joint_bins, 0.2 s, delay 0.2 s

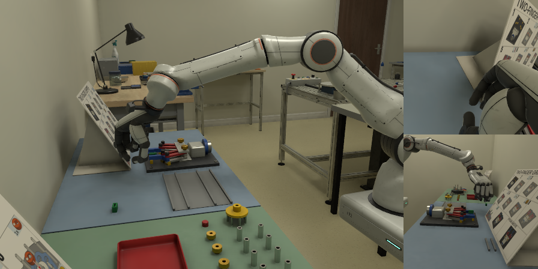R joints 23 40 67 -41 51 36, 770 -353 885, 3 1 -100, 55 -84 1, 5, tips 25 48 155, 25 86 157, 9 62 105, -14 57 94, -30 56 84. Torso joints 387. Base. Camera 853 692 1264, -28 -92 -28, -96 29 -2

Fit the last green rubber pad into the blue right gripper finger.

123 129 127 160 119 82 10 128 128 128 128 128 128 128 128 128 128 128 128 128 128 128 128 128 128 128
